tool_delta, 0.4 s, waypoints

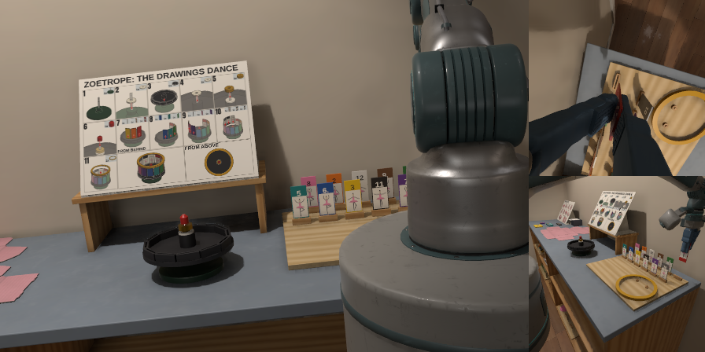R 390 299 1461, 0 100 0, 0 0 -100, 2. Base. Camera 1213, -3 23 97, 99 11 0

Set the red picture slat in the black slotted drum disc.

R361550480500500474498 B500500500
